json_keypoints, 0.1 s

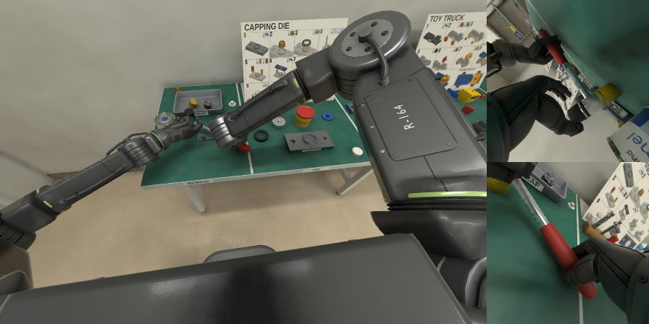R 505 -28 12, -1 -1 -100, 93 -36 -1, 0, tips 13 35 103, 19 48 104, 5 44 102, -9 36 46, -18 35 43. L 584 126 89, 99 -13 -10, 14 98 11, 52, tips 13 -7 104, 20 -71 105, 5 -72 105, -8 -33 55, -18 -33 50. Base. Camera 124 -8 491, 54 -7 -84, -13 -99 0
{"right": {"points": [506.7, -26.3, 132.5, 496.0, -24.2, 12.5, 514.6, -31.4, 12.4], "thumb": [12.9, 34.8, 102.6], "index": [19.3, 47.7, 104.1], "middle": [4.8, 43.6, 101.9], "ring": [-8.7, 36.4, 46.4], "little": [-18.2, 34.8, 42.9]}, "left": {"points": [465.4, 141.1, 101.7, 588.7, 161.4, 93.2, 578.8, 90.5, 85.2], "thumb": [12.6, -7.0, 104.2], "index": [19.9, -71.2, 105.2], "middle": [5.3, -72.0, 105.1], "ring": [-8.3, -33.5, 55.1], "little": [-17.6, -32.8, 49.8]}, "base": [0.0, 0.0, 0.000]}

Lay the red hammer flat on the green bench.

{"right": {"points": [506.3, -26.6, 133.4, 495.8, -24.3, 13.5, 514.4, -31.4, 13.4], "thumb": [11.1, 44.8, 98.6], "index": [18.0, 41.4, 102.0], "middle": [4.8, 43.0, 101.5], "ring": [-8.8, 36.2, 46.3], "little": [-17.7, 34.6, 43.2]}, "left": {"points": [473.2, 140.1, 102.1, 596.6, 160.4, 93.5, 586.6, 89.3, 85.3], "thumb": [12.6, -7.1, 104.2], "index": [19.9, -71.8, 105.1], "middle": [5.2, -71.4, 105.1], "little": [-17.2, -32.9, 49.3]}, "base": [0.1, 0.0, 0.000]}
